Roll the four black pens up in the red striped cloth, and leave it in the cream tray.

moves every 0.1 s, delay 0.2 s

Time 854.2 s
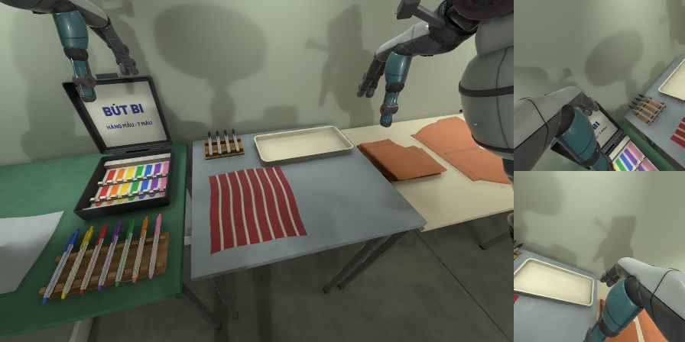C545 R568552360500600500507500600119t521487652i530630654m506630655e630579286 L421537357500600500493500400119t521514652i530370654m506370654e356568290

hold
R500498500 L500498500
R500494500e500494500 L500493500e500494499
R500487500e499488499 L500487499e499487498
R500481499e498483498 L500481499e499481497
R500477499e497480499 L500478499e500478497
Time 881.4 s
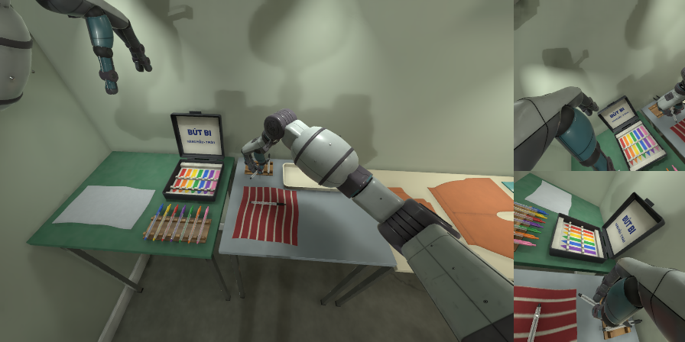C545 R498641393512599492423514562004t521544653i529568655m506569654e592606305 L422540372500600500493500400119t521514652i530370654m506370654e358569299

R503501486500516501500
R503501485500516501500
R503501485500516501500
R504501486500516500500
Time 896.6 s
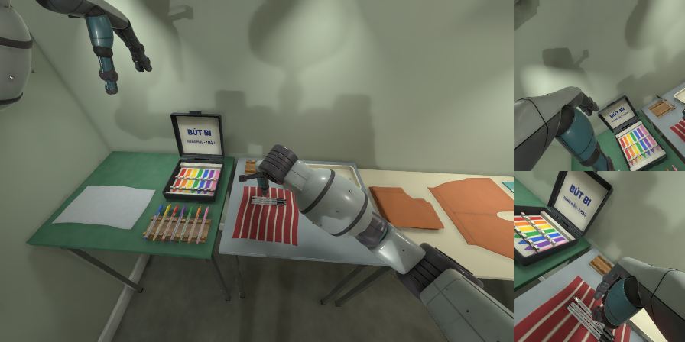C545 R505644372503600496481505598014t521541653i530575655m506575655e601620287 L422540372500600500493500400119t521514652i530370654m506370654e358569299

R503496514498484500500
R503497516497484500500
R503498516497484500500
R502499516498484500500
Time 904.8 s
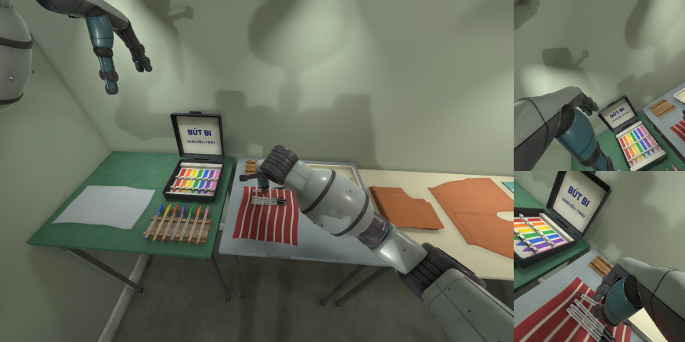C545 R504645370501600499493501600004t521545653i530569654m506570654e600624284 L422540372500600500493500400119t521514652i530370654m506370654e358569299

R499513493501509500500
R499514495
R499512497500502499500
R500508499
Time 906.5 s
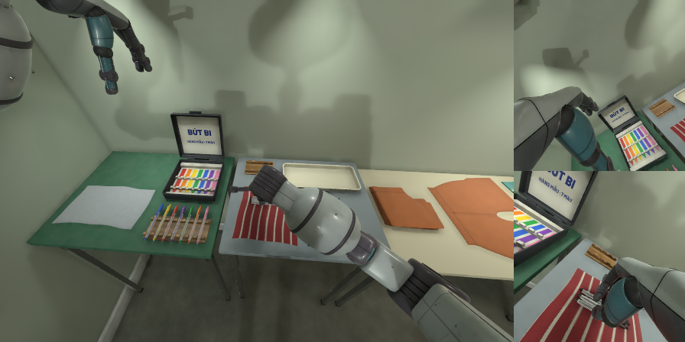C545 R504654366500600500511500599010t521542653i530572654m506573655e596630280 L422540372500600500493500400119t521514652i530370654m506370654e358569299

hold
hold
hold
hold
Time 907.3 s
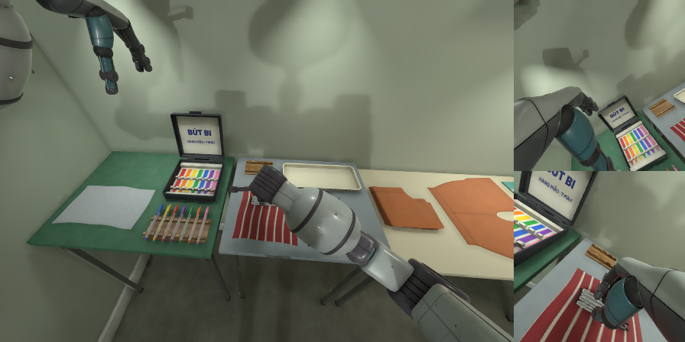C545 R504654366500600500511500599015t521540653i530576655m506576655e596630280 L422540372500600500493500400119t521514652i530370654m506370654e358569299

R500491501500497500500t501496500i500504500m500504500 L510513502500502500500t500494501i500506501m500506500e489493490
R501485502500496500500m500503500 L516522502500503500500t500491501i500509501m500509500e486491486
R502484503500495500500t500498500 L521529503500504500500t500490501i500510500m500511500e485491485
R505487504500493500500 L525536503500505499500t500490500i500510500m500511500e488496488
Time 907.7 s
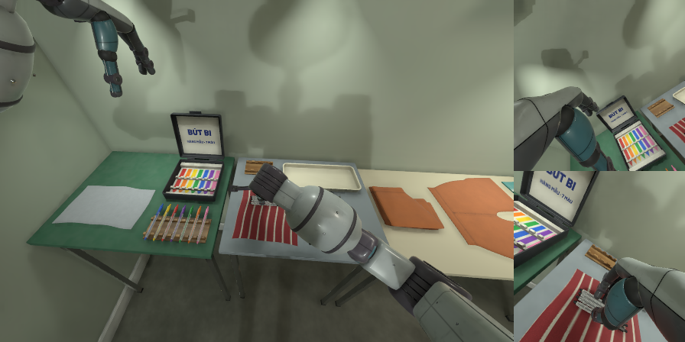C545 R504651366500600500509500600021t521537653i530579655m506579655e597627282 L425544373500600500491500400114t522509653i530375655m506374654e355567296

R509492504500492500500 L526539504501506499500t500489500i500510500m500511500
R515496505500491501500 L528539504501506499500t500489500i500510500m500511500
R519496507500491501500 L528538504500506499500t500489500i500511500m500511500
R524498508499491500500 L528539503500506499500t500489500i500511500m500511500
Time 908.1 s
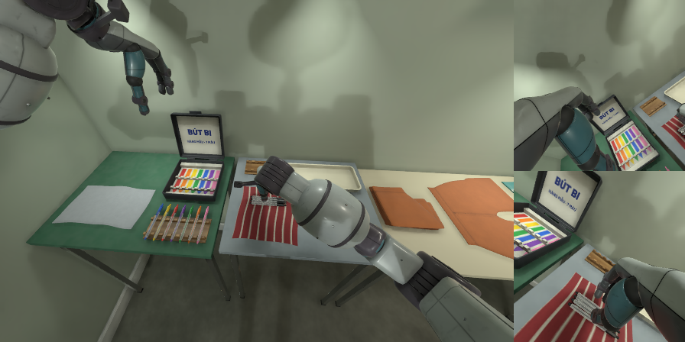C545 R506646367501600501499499600023t521536653i530580655m506579655e603624282 L435558374499600500484500401088t522496653i530388655m506388654e353568293

R525498510499491500500 L526539503500506500500t500490500i500511500m500511500
R523498511500491501500 L525539503500505500500t500490500i500511500m500511500
R520499511500492501500e520487495 L525538504500505500500t500491500i500511500m500512500e508517500
R514501511500493500500 L525539504501506499500t500491500i500511500m500512500
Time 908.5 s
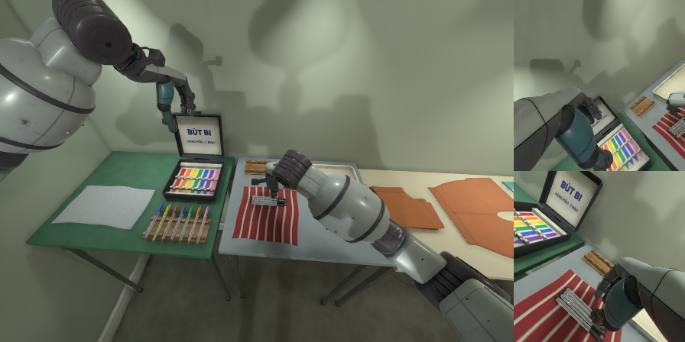C545 R516645371501600500485500599023t521536653i530580655m506579655e612619280 L446574375499600500476499403062t522484653i530402655m506401655e357577294

R509503511500495500500 L525537504501506499500t500491500i500511500m500512500e514526500
R506510510 L525540503500505500500t500490500i500506500m500505500
R505514511 L524539503500505500500t500490500i500506500m500505500
R504513509 L524540502500506500500t500499499i500504499
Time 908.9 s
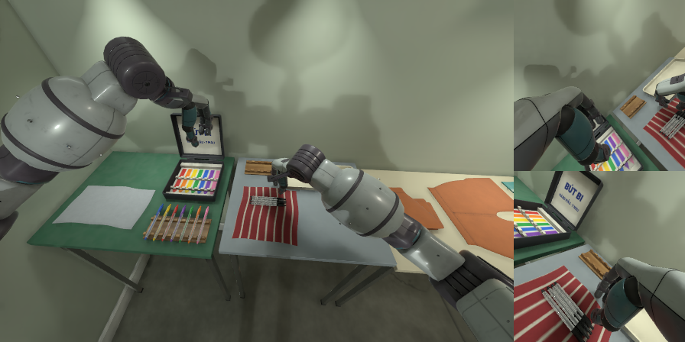C545 R521646376501600500477500597023t521536653i530580655m506579655e615617280 L457591377500600500468500405037t522473653i530415655m506416655e363587295

R502509505 L523541501501506500500t501490497i500511497m500507498
R501504502 L522540502501505499500t500499500i500502500m500502500
L521539503500505499500t500498501
L522540503500504500500t499503501m500499501
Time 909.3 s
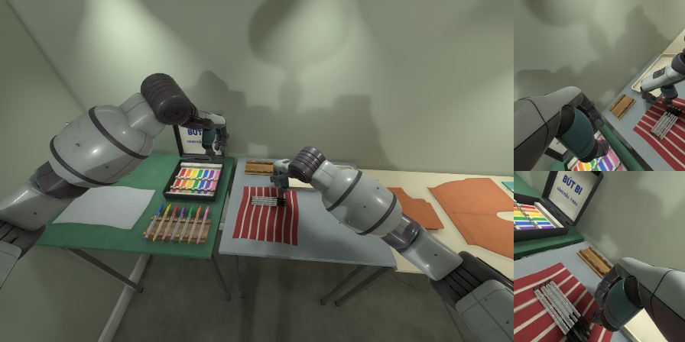C545 R522651379500600500477501597023t521536653i530580655m506579655e615617279 L466607378499600500461500408022t522464652i530424653m506421654e367595294

L523541502t500490498i500506498m500503499
L524541502501501500500t500499500i500499500m500499500
L523540502m500499500
L522540502e514518498
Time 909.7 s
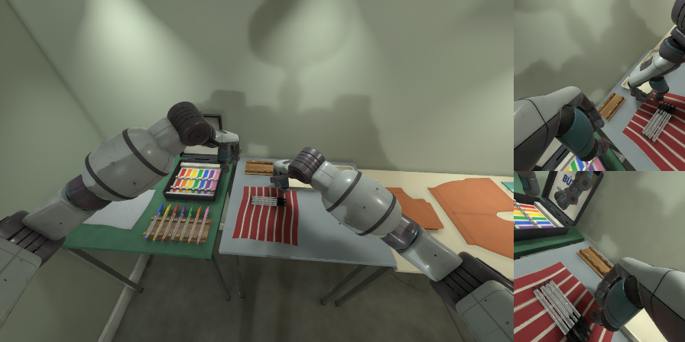C545 R522651379500600500477500597023t521536653i530580655m506579655e615617279 L476624379499600499457499410017t522461652i530424654m506422654e374604294

L521540501
L518538501
L517535500
L512527501
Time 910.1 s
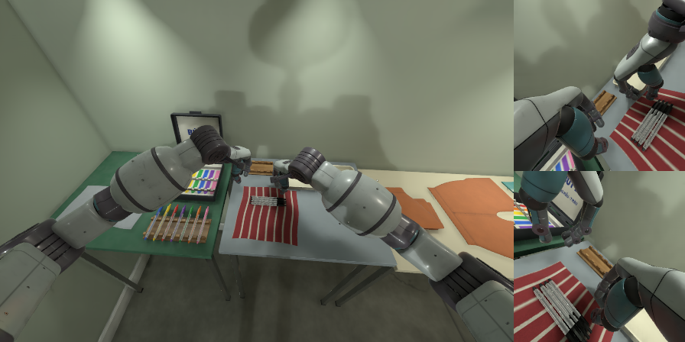C545 R522651379500600500477500597023t521536653i530580655m506579655e615617279 L485641380499600500456500410023t522464653i530420655m506420654e381611293

L509519500
L504509501
hold
hold
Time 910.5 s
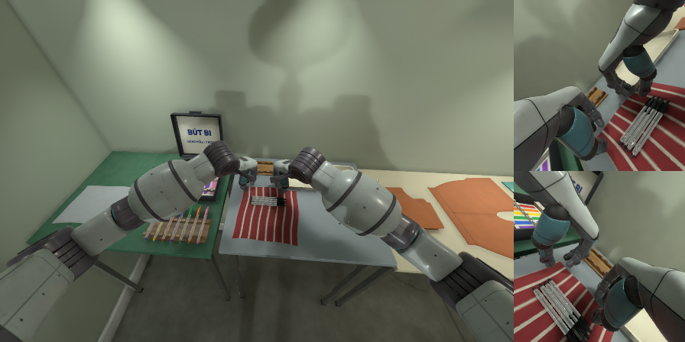C545 R522651379500600500477500597023t521536653i530580655m506579655e615617279 L489651380499600500456500410023t522464653i530420655m506420654e384615292

hold
R500501500 L500501500
R499503500501500500500 L501504499501500499500
R499505500502500501500 L501506499
R500506499 L501506499501500499500
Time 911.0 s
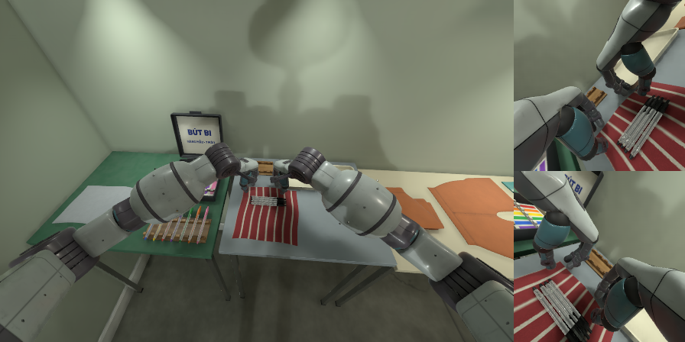C545 R522651379500600500477500597023t521536653i530580655m506579655e615618279 L490651380500600501456500410023t522464653i530420655m506420654e384616292

R501505499502500500500 L501505500
R500506499 L501506499502500499500
R500507499501500500500 L500506499
R500506500501500501500 L500506499
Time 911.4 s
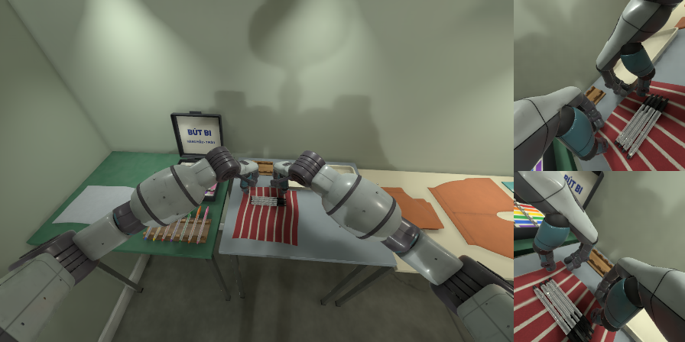C545 R522653379500600503477497597023t521536653i530580655m506579655e615619277 L490654380501600502456502410023t522464653i530420655m506420654e384617290

R501504500502500501500 L500504500501500500500
hold
R500500500500500500500 L500500500500500500500
hold
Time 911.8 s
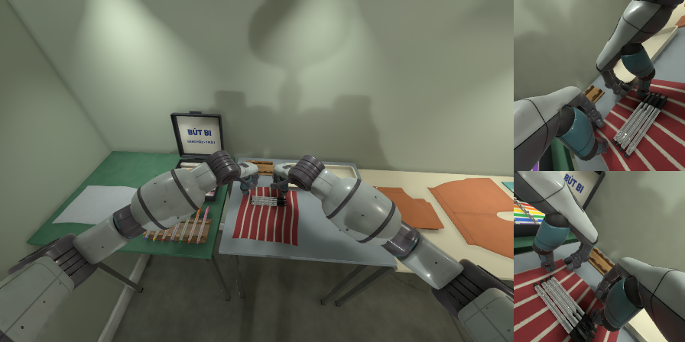C545 R522656378499600504477495597023t521536653i530580655m506579655e616620275 L490656380501600504456504410023t522464653i530420655m506420654e384618289

hold
hold
Lt499500500
hold
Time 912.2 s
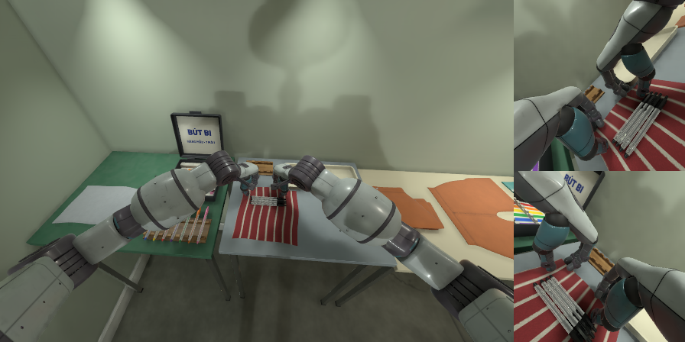C545 R522655378499600504477496597023t521536653i530580655m506579655e615620276 L490656380501600504456504410023t521464653i530420655m506420654e384618289

hold
R500501500 L500502500
R500503500 L500503500
R500504500 L500504500
R500505500
Lt501500500
hold
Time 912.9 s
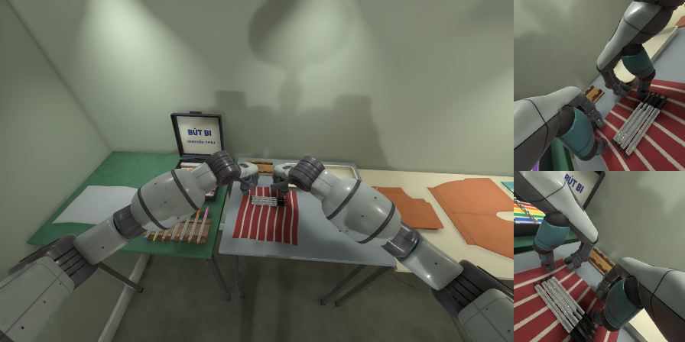C545 R522656379499600504477496597022t521537653i530580655m506579655e615620276 L490656380501600503456504410022t521463653i530420655m506420654e384618290

R501504501
L500504501
Rt501498501 Lt501501501
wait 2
R500504501499500500500 L500505501499500500500
R500505501497500499500 L500505501497500502500
R500505502495500498500 L500505502495500503500
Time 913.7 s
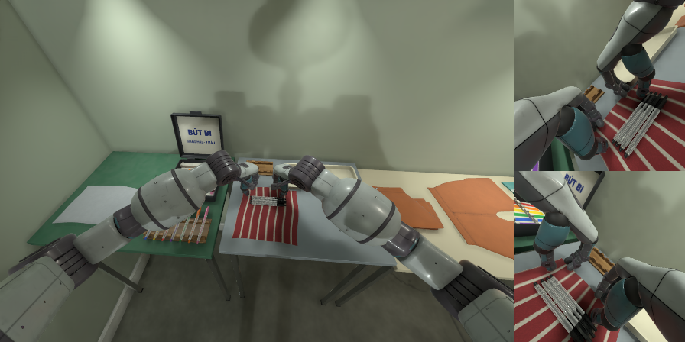C545 R522656379499600503477497597022t521537653i530580655m506579655e615620276 L490656380501600503456503410022t521463653i530420655m506420654e384618290

R500505502494500498500t500497501 L501505502494500503500
R500504501495500499500 L501504502495500502500t501502500
R500504500t500499500 L500504500497500502500t500500499
Rt500501500
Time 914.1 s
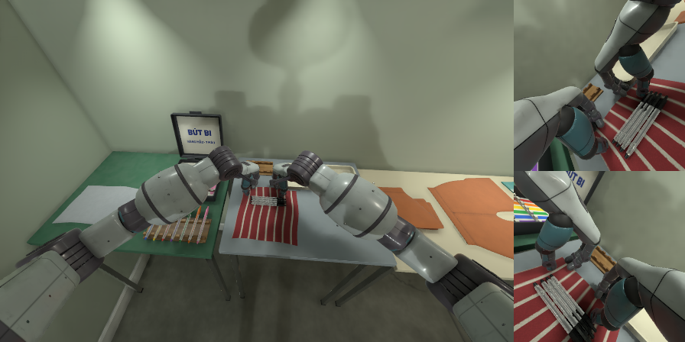C545 R522656379501600497477503597024t521535654i530579654m506579655e613619279 L491656381498600496456496410023t522464654i530421654m506420654e387617293

Rt500501499
Lt499500500
Ri500501501
Li500498501
hold
Li501498501
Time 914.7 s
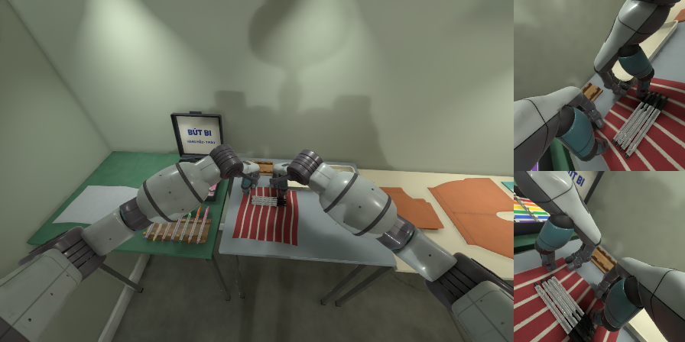C545 R522656379501600496477504597023t521536653i530579655m506579655e613619280 L491656381497600496456495410023t521464653i530421654m506420654e387616294

Ri500502500 L499505500
R501505500501500500500 L499505500500500500500
R501505499502500500500 L499506499501500499500i500497501
Ri500503501
R500505500
hold
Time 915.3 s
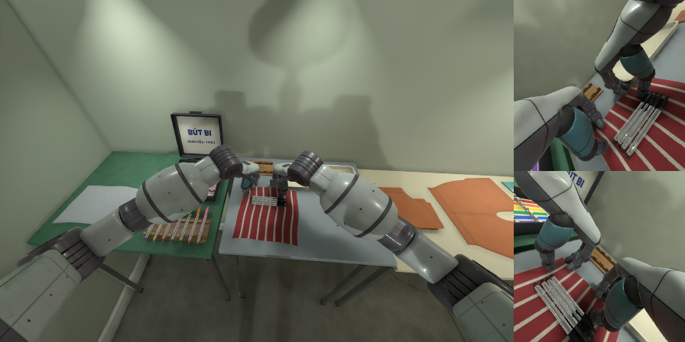C545 R522656379500600499477501597023t521536653i530579654m506579655e614619278 L490656380499600497456497410023t521464653i530421655m506420654e386617293

hold
hold
R501505500500500500500 L500505500500500501500
R501505500501500500500 L500505500502500500500
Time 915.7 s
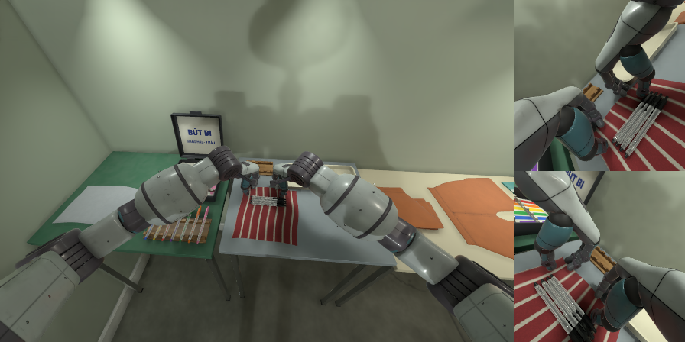C545 R522656379500600499477501597023t521536653i530579654m506579655e614619279 L490656380499600497456497410023t521464653i530421655m506420654e386617293

R501505500501500500500 L499505500502500499500
Ri500503501 L499505500i500496500
Ri500503501
L500505501
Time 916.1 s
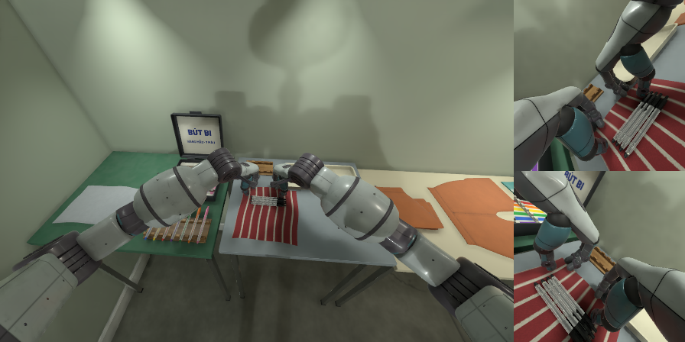C545 R522656379499600501477499597023t521536653i530579655m506579655e614620278 L490656380500600500456500410023t521464653i530421655m506420654e385618291

Rt500500501 Li500498501
R500506500500500499500 Lt500498500i500499500
Lt501494499i500503500m500502500
Lt501490498i500505499m500503499
R501506501 Lt501492498
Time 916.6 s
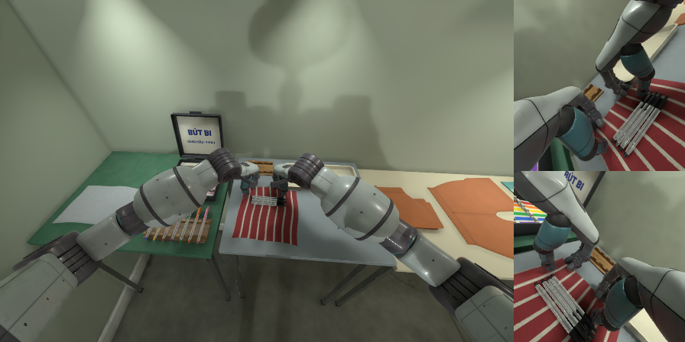C545 R522656379500600501477499597023t521537653i530580655m506579655e614620278 L490656381500600500456500410023t521463653i530420654m506420654e385618291

Rt500499500 L500505500t500496499
Ri500502500 Lt499508502i500496501m500498501
Rt500502500i500499500m500499500 Lt499507502m500498501
Rt500505500i500494500m500496500 Lt499502502i500500501m500502501
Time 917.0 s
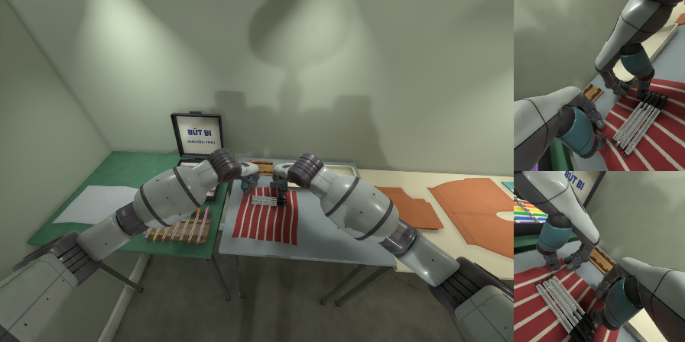C545 R522656379500600501477499597023t521537654i530580655m506579655e614620278 L490656380500600500456500410011t522455651i530424653m506423653e385618291

R501505501m500495500 Lt500499501i500502501m500504501
Rt500506500i500493500m500495500 Lt500498501
Rt500507500i500493500m500495500 L499506501t500496500i500504500m500505500
Ri500493500m500495500 Li500505500m500505500
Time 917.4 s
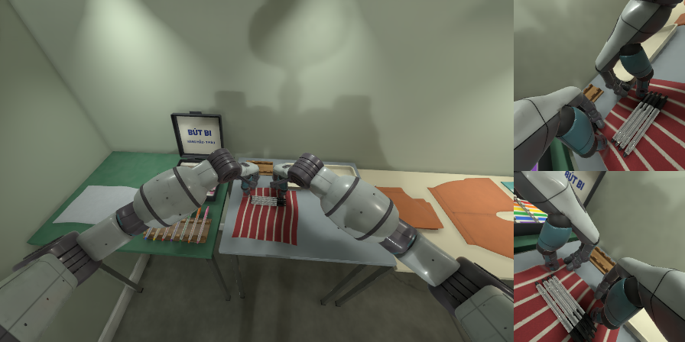C545 R522656379500600501477499597016t521539654i530576655m506576655e614620278 L490656380500600500456500410013t522458653i530424654m506425655e385618291

Rt500508499i500493499m500494500 Lt500495500i500505500m500506500
R501505502t500509499i500492499m500494500 L500505501t499495500i500505500m500505500
Ri500493499m500494499 Lt499495500i500505500m500506500
Rt500507499m500494499 Lt499493500i500505500m500506500
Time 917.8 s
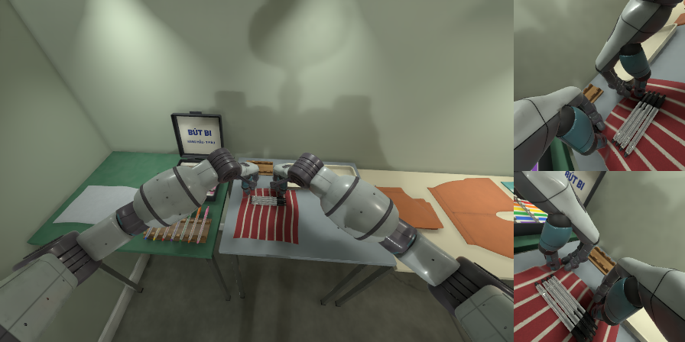C545 R522656379500600500477500597004t521544654i530568655m506570655e614620278 L490656380500600500456500410005t522456654i530429655m506431655e385617292

Rt500507499i500496499m500494499 Lt500492499i500505500m500506500
Rt500508499m500495500 Lt500492499i500505500
Rt500504499i500498500m500501500 L500505502t500492499i500505500
Rt501513495i499492497m500498498 Lt501489497i500505498m500503499
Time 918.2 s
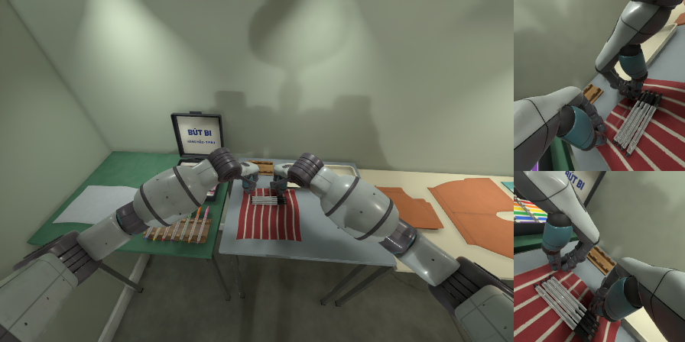C545 R522656379500600500477500597000t521549654i530563655m506563654e614620278 L490656380500600499456499410000t521452654i530435655m506438655e385617292

Rt502522492i499485495m500495497 Lt502480493i499512495m500506497
Rt503526490i499483493m500493497 Lt503470488i499517492m501509495
Li499515493
hold
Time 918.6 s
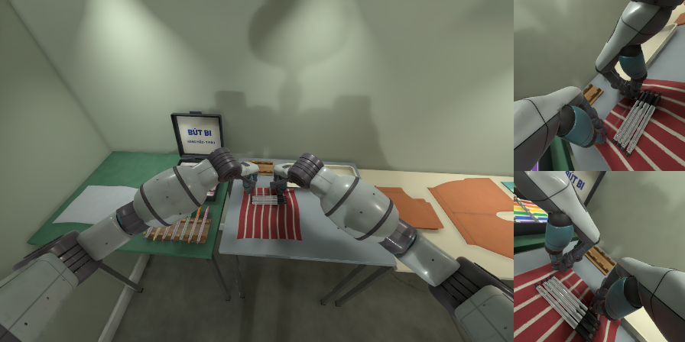C545 R522656379500600500477500597000t520552653i530562655m506561653e614620278 L490656380500600499456499410000t521450654i530439654m506441654e385617292

hold
Lm500506497
hold
L500504501
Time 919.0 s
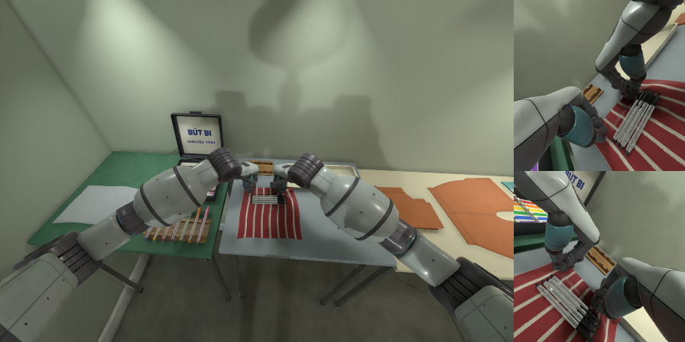C545 R522656379500600501477499597000t521554653i532562655m505560653e614620278 L490656380500600499456499410000t521448654i530437655m507441654e385617292

R500502500 L499502500
R500499500 L499500500
R500497499 L500497500
R500495499 L500495499
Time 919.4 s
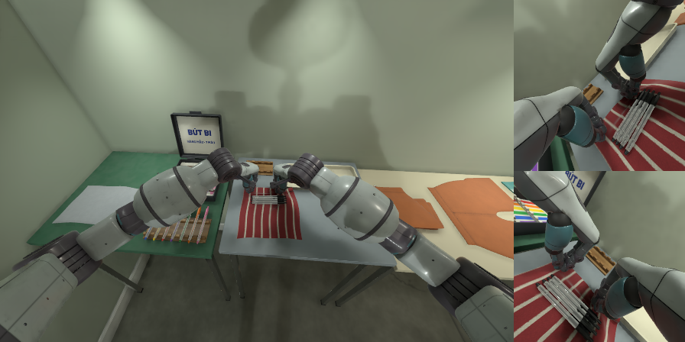C545 R522656378500600500477500597000t521554653i532562655m505560653e614620277 L490656380500600499456499410000t521447654i530436655m506441654e385617291

R500494498 L500494498
R500494498 L500494498
R500495498 L500494499
R500495499 L500495499t501501500i500499500m500495501
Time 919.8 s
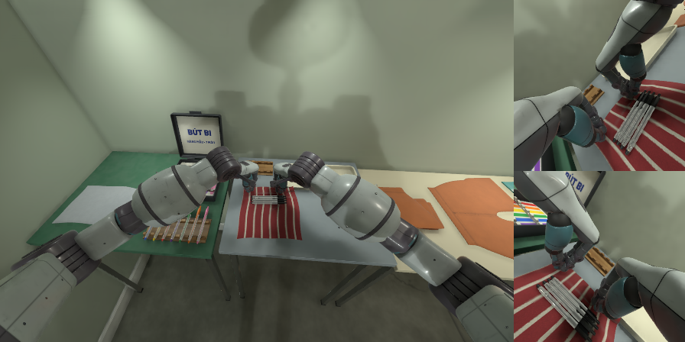C545 R522653378500600501477499597000t521554653i532562655m505560653e615619278 L490653379500600500456500410000t521447654i530436655m506441654e385617291

L500497499
Rt501498501i498502500m500504502
Lt500499499
Ri498502500 Lt501497499i499503499
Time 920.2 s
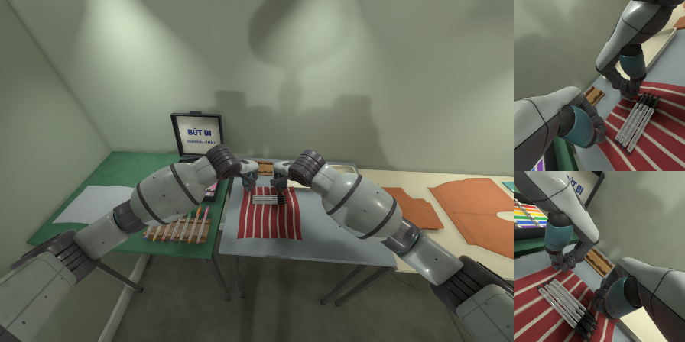C545 R522652377500600501477499597000t521553653i532562655m505560653e615619278 L490652379500600500456500410000t521449654i530434655m506437655e385616292

Lt501495498i499504498m500501499
Lt501491497i499506497m500502498
Rt501500499 Lt501490497i500507498
Lt502486495i500510496m500503498
Rt501501499i500498499m500500499 Lt503485494i500511496m500504498
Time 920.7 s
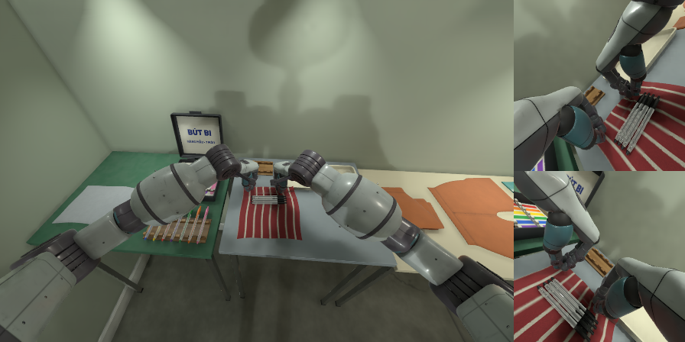C545 R522652377500600501477499597000t520551654i530565655m505564655e615619278 L490652379500600500456500410000t520448653i530435655m506437654e385616292

Rt502508497i500494497m501498498 Lt502489496i499508497m500503499
Rt503515495i500490496m501496497 Lt503487495i499509496
Rt503520492i499487494m501494497 Lt503485495i499511496m500504499
Rt504523491i499485494m500494497 Lt503486495i499510496m500503498
Rt504521492i499486494
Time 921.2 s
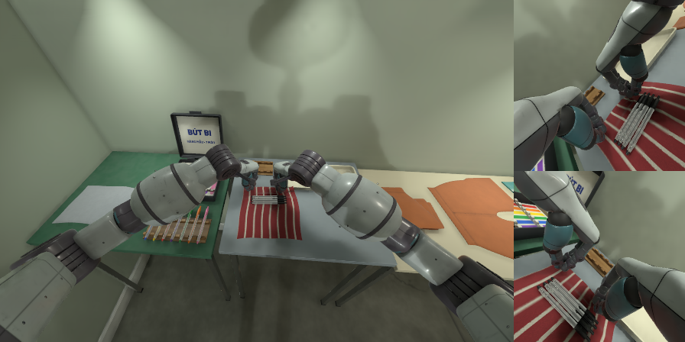C545 R522652377500600501477499597000t520554652i530564654m506563653e615619278 L490652379500600500456500410000t520447653i531436655m505438654e385616292

Lt502491497i499507497m501501499
Rt503514495i499489496m501496499 Lt503488496i499509496m501502499
Rt503511496i498491497m501497499 Lt503486495i499510496m501503499
Rt503510497i498492497m501498499 Lt503484494i499511495m500504498
Rt502507498i499494498m500498499
Rt502507498i500494498m500499499 Lt503485495i500511496
Lt504483494i500512495
Rt502506498i499495498 Lt503484494
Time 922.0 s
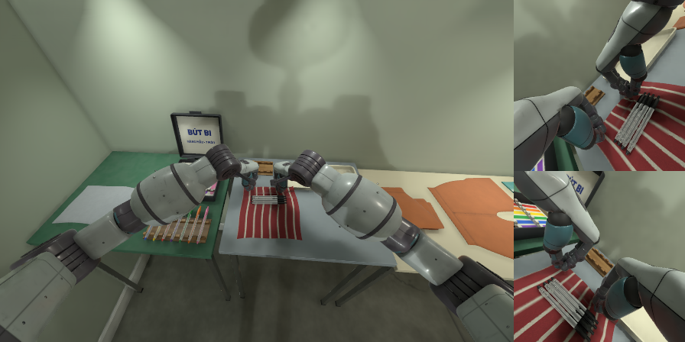C545 R522652377500600501477499597000t520553653i530564655m506563654e615619278 L490652379500600500456500410000t520446653i531436654m506437653e385616291

Rt502507498 Lt503488496i499510497m501503499
Rt502508497i499494497m500498499 Li498510497
Rt502509497 Li498509497
Rt503510497i500493497m500497499 Lt502493498i499506498m500501500
Rt503513495i499490496m501496498 Lt502494498i500505498
Rt503512496i499491497 Lt502494498
Rt503511496m500497499 Lt502495498i500504498m500501499
Rt503512496 Lt502493498i500505498
Rt503510497i500492497 Lt502491497i500506497m500502499
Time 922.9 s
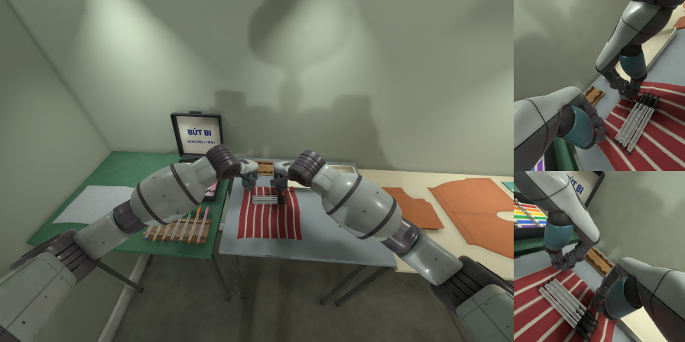C545 R522652377500600501477499597000t520554653i530564655m506563654e615619278 L490652379500600500456500410000t520448653i530435655m506437654e385616291

Rt502507498i500494498m500498499 Lt503486495i499510496m500503498
Rt502506498i500495498m501499499 Lt503487496
Rt502505498 Lt503485495i499511496m500504498
Rt502506498
Rt503510497i499492497m500497499 Lt503488496i499509497m500503499
Rt503514495i499490496m500496498 Lt503491497i499507497m501502499
Rt503513495i499491496 Lt502493497
Rt502509497i500493497m500498499 Li500507497m500501499
Rt503510497i500492497m500497499 Lt503488496i500510497m500503499
